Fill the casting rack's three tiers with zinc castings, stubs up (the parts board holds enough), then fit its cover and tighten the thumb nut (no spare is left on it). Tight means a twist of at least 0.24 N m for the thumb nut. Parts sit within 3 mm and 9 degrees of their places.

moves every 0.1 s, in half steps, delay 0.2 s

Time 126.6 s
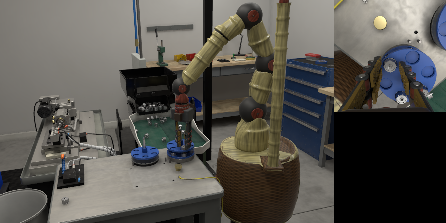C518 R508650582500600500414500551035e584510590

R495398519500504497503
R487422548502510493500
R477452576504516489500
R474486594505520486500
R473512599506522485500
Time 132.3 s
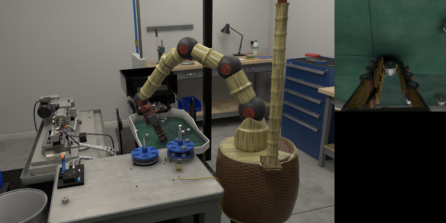C518 R479681675536592514465500594026e521545629

R504494499487500533500
R503496500487500535500
R502496499487500535500
R503496498487500535500
R503498498487500535500
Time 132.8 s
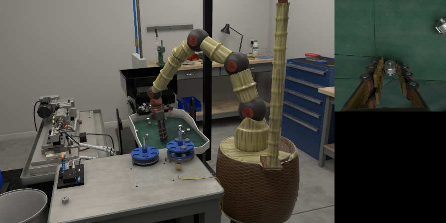C518 R480680675508600503465500594026e533537631

R504496499487500535500
R504498499488500534500
R504500499488500534500
R504500499487500535500
R504500499488500534500
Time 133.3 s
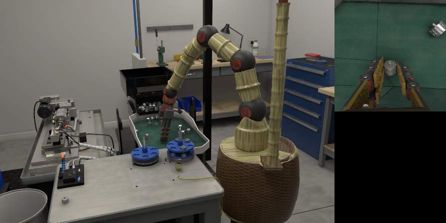C518 R480680675477597491465500594026e545533634

R502500499491500527500
R499500498493500520511
R499498498497500512500
hold
hold
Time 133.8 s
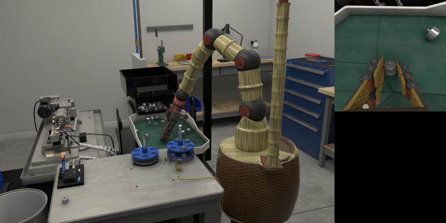C518 R481681676454587483465500594026e553537638

hold
hold
hold
hold
hold
